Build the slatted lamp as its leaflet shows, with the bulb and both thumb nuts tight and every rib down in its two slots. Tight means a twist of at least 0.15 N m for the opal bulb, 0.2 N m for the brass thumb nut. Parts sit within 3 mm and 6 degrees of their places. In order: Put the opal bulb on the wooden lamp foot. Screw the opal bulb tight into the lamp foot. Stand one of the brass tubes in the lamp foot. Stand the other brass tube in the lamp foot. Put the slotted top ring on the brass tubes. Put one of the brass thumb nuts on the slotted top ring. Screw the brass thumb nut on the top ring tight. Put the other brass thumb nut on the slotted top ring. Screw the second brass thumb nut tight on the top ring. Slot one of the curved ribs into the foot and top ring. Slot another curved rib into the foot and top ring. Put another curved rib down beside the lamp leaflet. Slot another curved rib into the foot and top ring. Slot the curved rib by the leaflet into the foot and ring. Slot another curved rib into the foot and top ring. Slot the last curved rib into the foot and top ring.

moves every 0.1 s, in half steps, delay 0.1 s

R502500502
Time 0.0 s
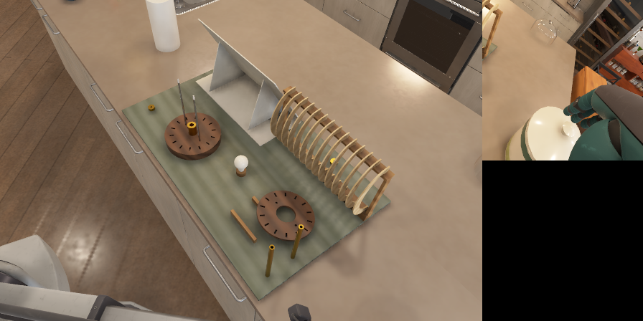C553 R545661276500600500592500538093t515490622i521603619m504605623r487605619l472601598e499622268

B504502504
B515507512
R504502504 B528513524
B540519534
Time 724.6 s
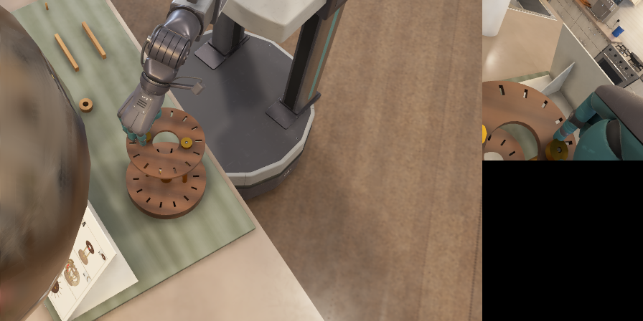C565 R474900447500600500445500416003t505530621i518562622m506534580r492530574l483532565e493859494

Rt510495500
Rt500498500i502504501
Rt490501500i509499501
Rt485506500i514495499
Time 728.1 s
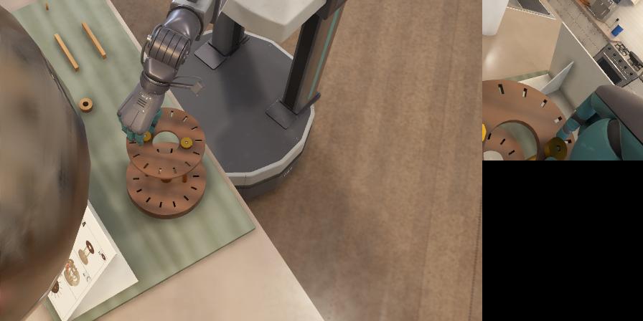C565 R474900447500600500444500417008t515528622i516566622m506536586r491531578l482532570e494859494

Rt502518494i502484497m500498496l502499496
Rm500498496r500499496l502499496
Rt502520494i503483496m500498496r500499496l502500496
Rm500499496r500499496l501499496
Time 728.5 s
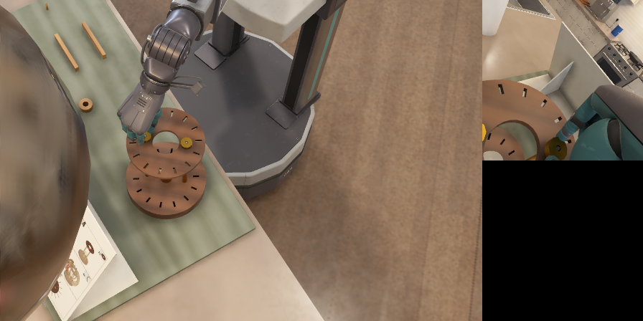C565 R474900447500600500444500417004t516529622i516563622m506533581r491530573l484531564e494859494

Rt501520493m501499496r500499496l501499496
Rm501499496r500499496l500499496
Rm500499496r500499496
Rm500499496r500499496l500500498
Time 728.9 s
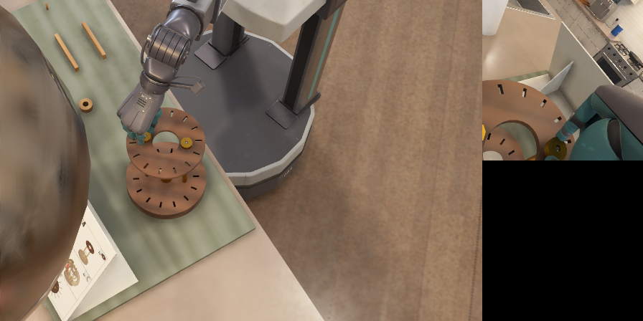C565 R474900447500600500444500417003t516529622i516563622m507532576r492529569l484530559e494858494

Rm500499496r500499496l500501498
hold
Rm500500497r500500496
hold
hold
Rm500501498r500501498
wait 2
Rt502515495i502485496m500500502r500500501l500500501
Rt500499499i500501500m500500504r500500503l500500502
Rt499495500i501505501m500500505r500500504l500500503
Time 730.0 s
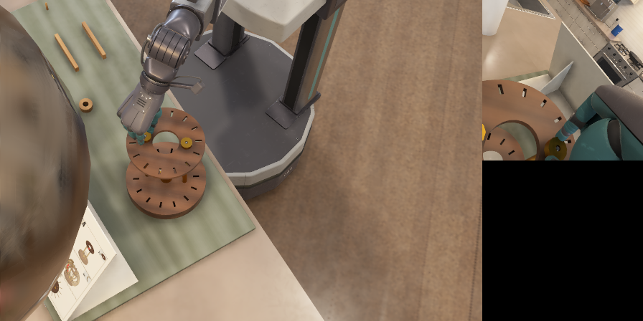C565 R474900447500600500444500417004t516529622i516563622m507533571r492529566l483531557e494858494

Rt495497500i505504501m500501504r500501504l500500504
Rt489501500i510500500m500501504r500501504
Rt486505500i513495499l500500503
Rt488507500i511493499m500501503r500500502
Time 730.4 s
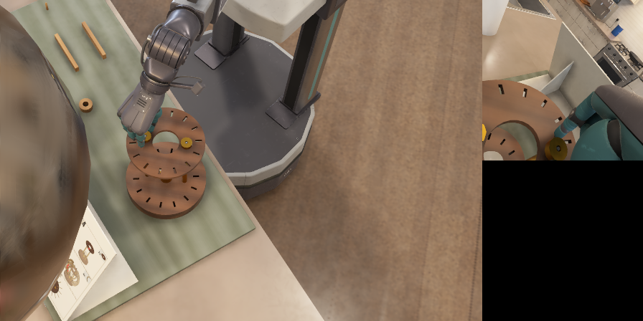C565 R474900447500600500444500417008t508526622i524566623m507533576r492529571l483531561e494859494

Rt497509500i504491499r500500502l500501502
Rt507514499i495486497
Rt514518496i490482494m500500501r500501502l500501502
Rt516512498i491486495m500500501l500500501
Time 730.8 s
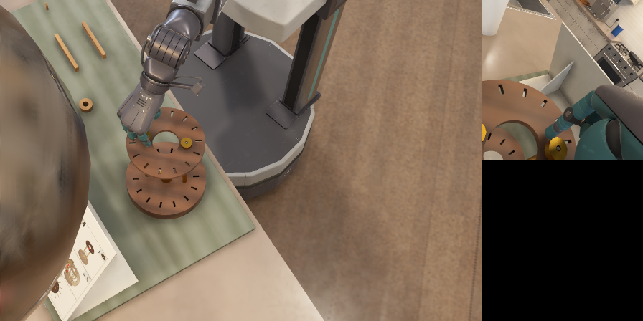C565 R474900447500600500444500417000t502534622i530557622m507534578r492529573l483532563e494859494

hold
Rt515513496m500500501
Rt516514495i494485495l500500501
Rt516516493m500500501
Ri494484494r500500501
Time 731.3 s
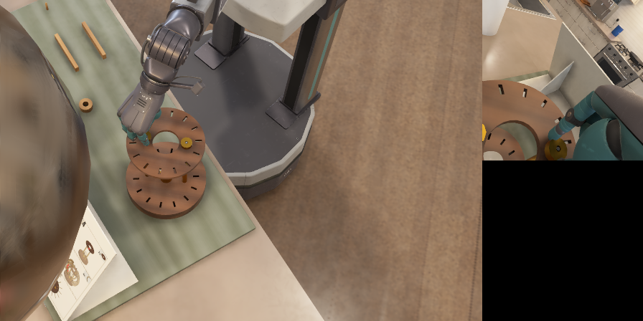C565 R474900447500600500445500417000t505533622i525558622m507534579r492530574l483532564e494859494

Rt516518493
Rt516518493i495483494
Rt516519493m500500501
Rt512497500i495502500
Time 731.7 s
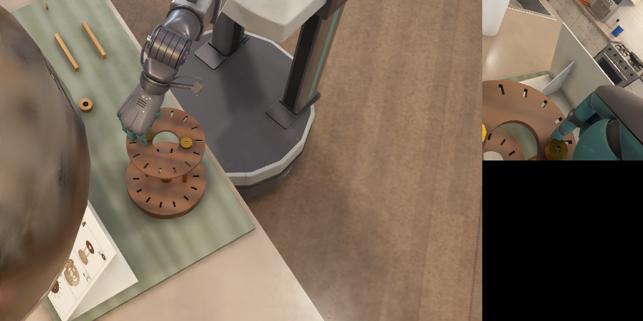C565 R474900447500600500445500417002t505531622i517562622m507534580r492530575l483532565e493859494

Rt512495500i498504500
Rt509494500i499506501
Rt502497500i502504501
Rt492500500i508501501
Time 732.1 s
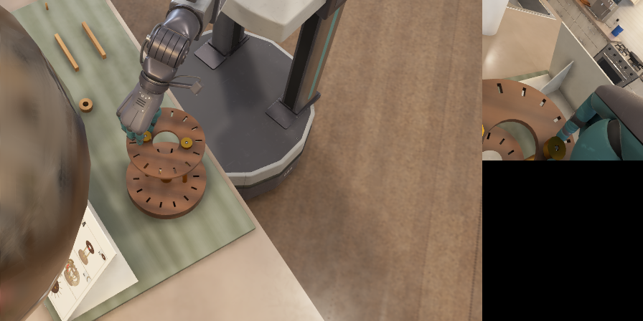C565 R474900447500600500445500417009t517526622i515566623m507534581r492530575l483532565e494859494

Rt486504500i514496500
Rt485508500i514493499
Rt492509500i508492498
Rt502512499i498488497
